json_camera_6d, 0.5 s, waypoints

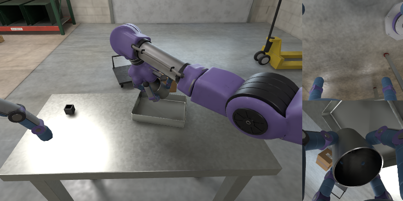R 24 -53 742, 37 50 79, -93 17 33, 64, tips 0 -47 178, 45 -1 178, 0 36 178, -38 0 178. L -288 95 271, 0 77 64, 86 -33 40, 195, tips 0 110 179, 110 0 179, 0 -110 179, -110 0 179. Camera 576, 0 -77 -64
{"right": {"position": [0.024, -0.053, 0.742], "rotation": [-0.031, 0.851, -0.524, -0.929, 0.169, 0.328], "gripper": 0.064, "thumb": [0.000, -0.047, 0.178], "index": [0.045, -0.001, 0.178], "middle": [0.000, 0.036, 0.178], "ring": [-0.038, 0.000, 0.178]}, "left": {"position": [-0.288, 0.095, 0.271], "rotation": [-0.516, -0.545, 0.661, 0.857, -0.327, 0.399], "gripper": 0.195, "thumb": [0.000, 0.110, 0.179], "index": [0.110, 0.000, 0.179], "middle": [0.000, -0.110, 0.179], "ring": [-0.110, 0.000, 0.179]}}

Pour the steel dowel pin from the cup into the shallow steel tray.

{"right": {"position": [0.083, -0.078, 0.806], "rotation": [0.255, 0.918, -0.303, -0.852, 0.362, 0.380], "gripper": 0.049, "thumb": [0.000, -0.037, 0.175], "index": [0.031, 0.000, 0.174], "middle": [0.001, 0.025, 0.174], "ring": [-0.024, -0.001, 0.173]}, "left": {"position": [-0.288, 0.096, 0.271], "rotation": [-0.516, -0.545, 0.661, 0.857, -0.327, 0.399], "gripper": 0.195, "thumb": [0.000, 0.110, 0.179], "index": [0.110, 0.000, 0.179], "middle": [0.000, -0.110, 0.179], "ring": [-0.110, 0.000, 0.179]}}
